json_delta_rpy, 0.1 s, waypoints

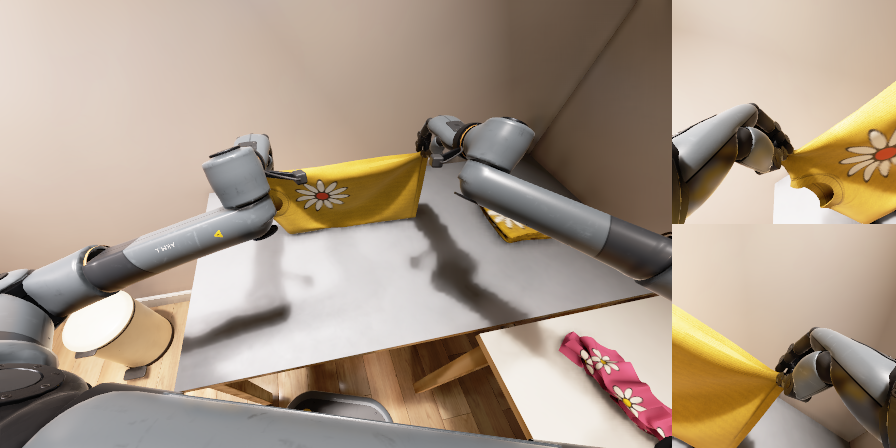R 667 -150 1039, 40 12 -91, 87 25 41, 0, tips 18 45 120, 25 60 125, 6 59 125, -13 52 121. L 560 211 1040, 40 11 -91, -87 -27 -42, 0, tips 14 -51 119, 24 -51 123, 6 -56 124, -13 -50 121. Base. Camera 126 8 1408, 62 7 -78, 11 -99 0

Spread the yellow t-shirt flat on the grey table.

{"right": {"position": {"x": -16.1, "y": -4.7, "z": -18.0}, "rotation": {"roll": 0.0, "pitch": 0.5, "yaw": 0.5}, "thumb": {"thumb_x": 4.2, "thumb_y": 26.4, "thumb_z": -14.9}, "index": {"index_x": -2.0, "index_y": -23.1, "index_z": -10.3}, "middle": {"middle_x": 0.0, "middle_y": -11.5, "middle_z": -5.7}, "ring": {"ring_x": -0.1, "ring_y": -0.1, "ring_z": 0.0}}, "left": {"position": {"x": -16.5, "y": -4.8, "z": -17.9}, "rotation": {"roll": -0.1, "pitch": 0.5, "yaw": 0.0}, "thumb": {"thumb_x": 7.5, "thumb_y": -22.0, "thumb_z": -13.6}, "index": {"index_x": -1.5, "index_y": 16.0, "index_z": -8.6}, "middle": {"middle_x": 0.0, "middle_y": 10.1, "middle_z": -5.5}, "ring": {"ring_x": -0.2, "ring_y": -0.7, "ring_z": 0.0}}, "base": {"forward": 1.0, "left": 0.0, "turn_left": 0.0}}
